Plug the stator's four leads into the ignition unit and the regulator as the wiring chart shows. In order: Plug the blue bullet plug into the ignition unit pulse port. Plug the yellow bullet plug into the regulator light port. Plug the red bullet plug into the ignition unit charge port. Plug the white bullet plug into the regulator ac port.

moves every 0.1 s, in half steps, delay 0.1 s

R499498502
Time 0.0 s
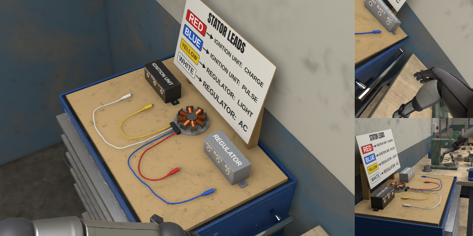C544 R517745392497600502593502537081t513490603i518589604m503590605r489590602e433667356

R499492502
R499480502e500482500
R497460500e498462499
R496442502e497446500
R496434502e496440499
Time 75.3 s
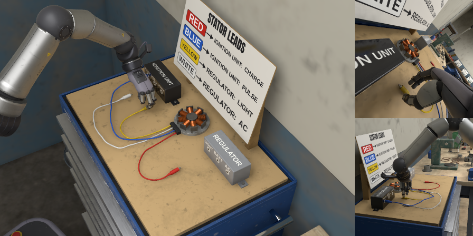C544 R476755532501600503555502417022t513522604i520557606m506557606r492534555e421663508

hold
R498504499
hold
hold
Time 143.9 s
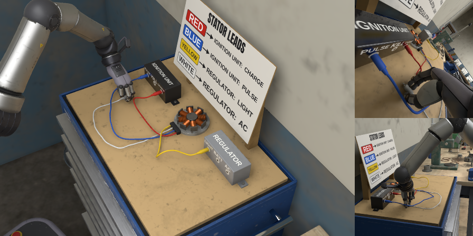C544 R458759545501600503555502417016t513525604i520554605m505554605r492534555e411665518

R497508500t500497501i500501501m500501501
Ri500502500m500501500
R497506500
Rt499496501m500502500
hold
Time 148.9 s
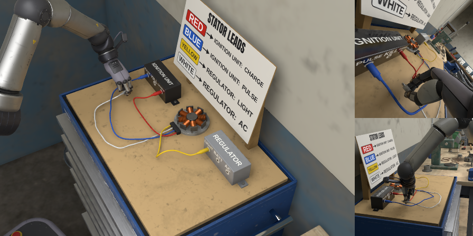C544 R458753545509599508556502417005t512530604i518547606m506547605r491536547e407660517

R500494500504500495500
R504488501506502492500i499487495
R508478499512502484500
R513470500515502478500
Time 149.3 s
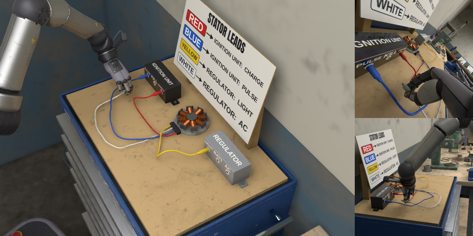C544 R459752545511599510555502417005t513530604i520548606m506547605r491536547e406660517

R514466498517502475500
R514464498517502472500i497488495e463480491
R515462497514502476500e466480491
R515462497513502477500e467482489
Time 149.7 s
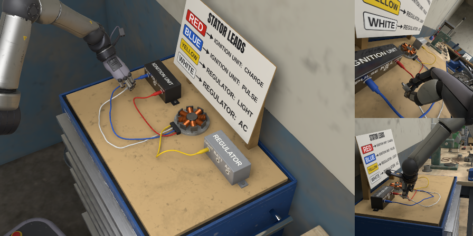C544 R462747545525595518555502416005t513530604i521547606m507547605r491536547e400657516

R515460494513502480500
R513460493512502482500
R515458491512502482500
R514458488512502482500
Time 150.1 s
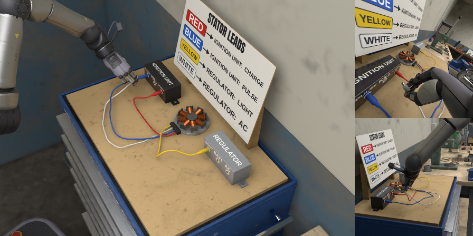C544 R465740544535590525554502416005t513530604i520547606m507547605r491536547e395654514

R514458488512502482500
R514456486511502480500e477484484
R514456486511502480500e483482479
R515456484511502480500e485484478
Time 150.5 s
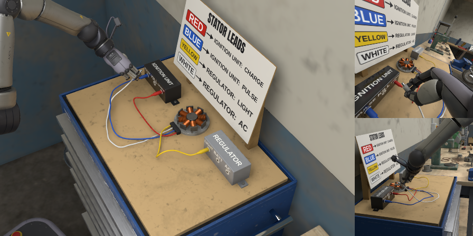C544 R467733543545584530553502415005t513530604i520547606m507547605r491536547e390652512

R515456484512502482500e477486481
R514458483512502482500e470490486
R511460483511502483500e469490491
R508466483510502485500e473492492
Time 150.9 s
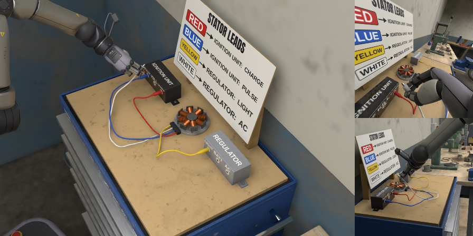C544 R470726540553577534553502415005t513530604i520547606m507547605r491536547e387649509

R506472487506502489500e485494490
R505480491503502492500e493494489
Re499496492
R501494498501500498500
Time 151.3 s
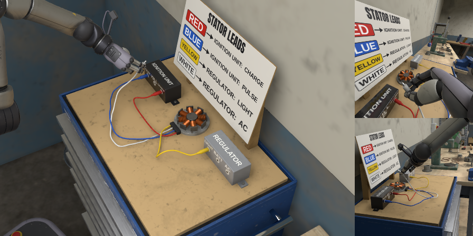C544 R471722538558573536552502414005t513530604i520547606m507547605r491536547e384648508

hold
hold
hold
R504492501499500502500
R512486504495500506500
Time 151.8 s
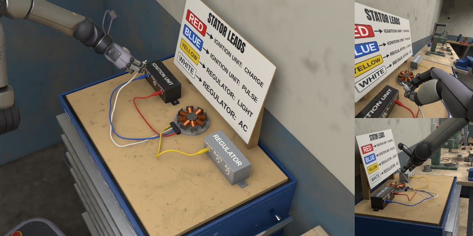C544 R472722538558573537552502415005t513530604i520547606m507547605r491536547e384648507

R523476506493500512500
R533468506489500517500
R537462504488500518500
R537458501489500520500t505528486i498489495
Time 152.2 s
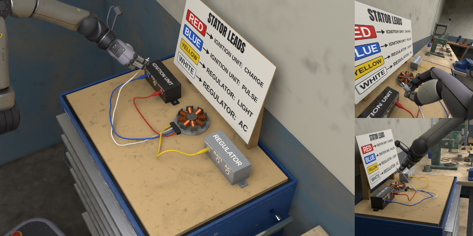C544 R475719539554577534552502415005t513530604i520547606m507547605r491536547e389647504

R533456501489500517500
R528456497492500514500
R525456494e531498476
R522454492498500506500
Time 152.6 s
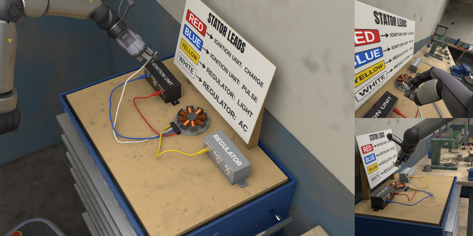C544 R480713538546584530552502414005t514530604i522548606m507547605r491536547e397646500

R520452491498500503500t503527487i497489496m498484491
R519452489498502503500
R519452489
R518452487498502503500m501489494
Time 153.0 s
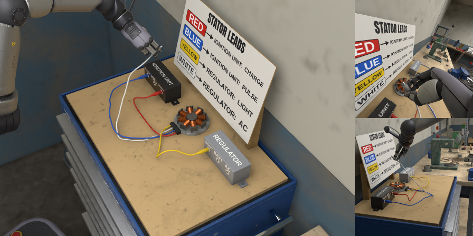C544 R484706537544585528552502414005t514530604i522549606m504546605r491536547e400646496

R518450487m502491496
R518448484
R516446482499500502500t501526487m499487492
R513448480498500503500m498485491
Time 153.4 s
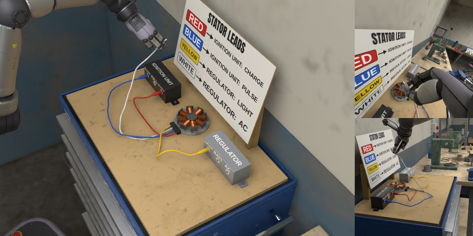C544 R487698535543586527551502414004t515531604i522549606m506547606r491536547e402645494

R511452480
R508460483498502503500i496487495m501490495
R506470487m500488494e508498486
R502478491
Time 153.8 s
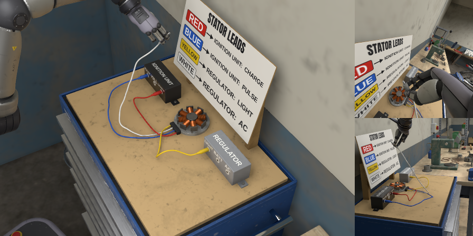C544 R489691531541587526551502414004t515531604i522549606m504546605r491536547e403645491

R501486496500500500500
hold
hold
Rt501525488i496486495
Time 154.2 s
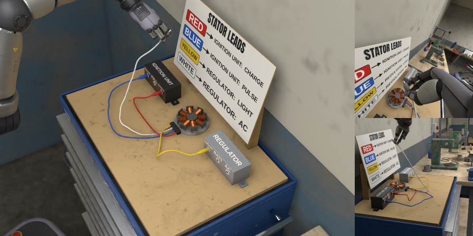C544 R490688530541588526550502414004t514531604i522549606m504546605r491536547e404645490

hold
hold
hold
R500500490
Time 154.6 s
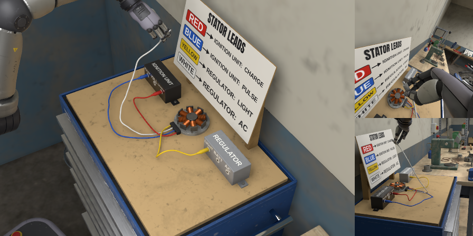C544 R490688530541588526550502414004t514532604i522549606m504547605r491536547e404645490

R502502478499500502500
R507506459498500503500
R510508446t500524488
R513510439498498506500
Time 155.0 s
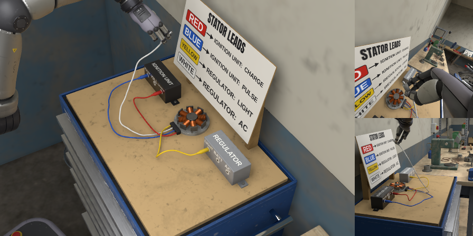C544 R491689528540588525550502414004t514531604i522549606m504547605r491536547e404644488

R514514434
R514516434496498505500
R513518436496500505500t502521491i496488495m500488493e508498458
R513518439496500505500t502516494i497491496m501490494e506498464
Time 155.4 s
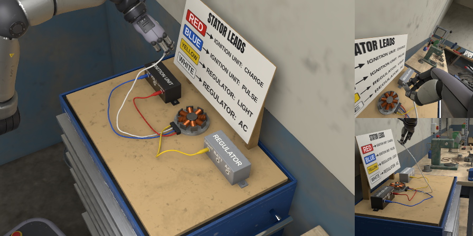C544 R493691517538589525551502414003t512532603i522548606m504547606r491536547e404643482

R513520439496500505500e494496485
R514518440496500505500m501491495e483496502
R513520442496500505500t503514495i497490497m499493497e483496509
R514520444496498505500t502511495i497492497e489498507
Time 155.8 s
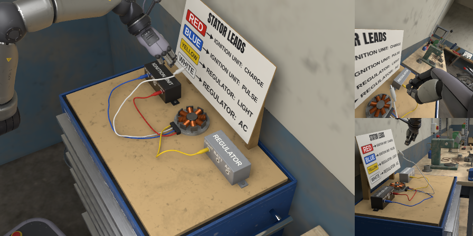C544 R496694507535591523551502414000t512539602i520543604m505543603r491536547e404643479

R514522444t500495503i500500501m501500502r501498509e496498502
R510516459498500503500t500497503i500500501m501499502
R503508477499500502500
Rt501506498i499496499m500496498r500500502
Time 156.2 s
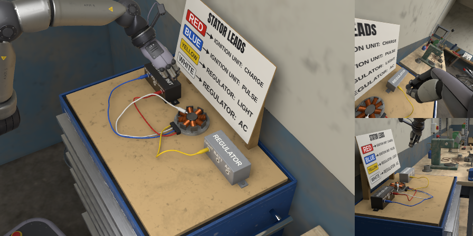C544 R498698498533592522552502414000t512536604i520543605m505543605r492534553e402642479

Rt502515494i498491497m499492496r500500498
Rt501506498i499496499m500496498
Rt500503499i499497499m500498499r500500498
R498502503500496500500t500499500i499500500m501501500
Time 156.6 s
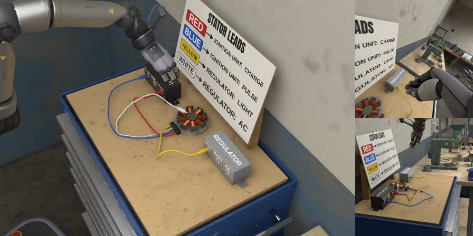C544 R498698497532592522552502414000t513538604i520542605m504541605r492534553e402642479

R495508506497488500500t500494500i500507500m500507500r500500501e493498509
R496516512496478502500t500488500i502513500m500513500r500500502e489498514
R495524516492468504500t500487500i501512500m500512500r500500503e488498516
R495530519492460504500i500511500m500509500e493500509
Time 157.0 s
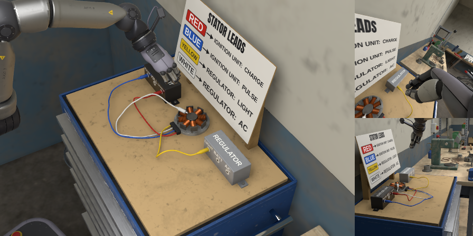C544 R498699498531592522556501417002t512532604i520546605m505547605r492534554e401642480

R495532519491456505500e496500502
R497534520491456505500m500502500e500500497
R497532520491456505500i500501500e505500494
R497532520492456504500e509500489
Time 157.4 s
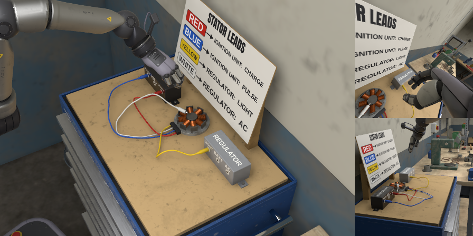C544 R498705502523594524573499432021t512523604i520557605m505556605r492534556e401642481

R498532519492456504500e511502486
R498532519492454504500e516504482
R499532520492454504500
R499532520491456505500
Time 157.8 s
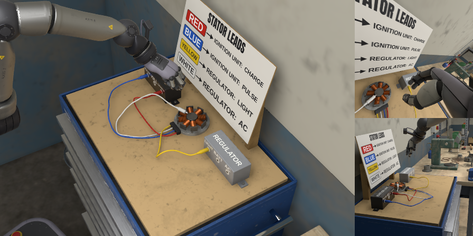C544 R497710505515596524587499451022t512522604i520557605m505556605r492534556e402642479

R499532520492456504500
R499532520492456504500
R499532520492456504500
R499530520491456505500
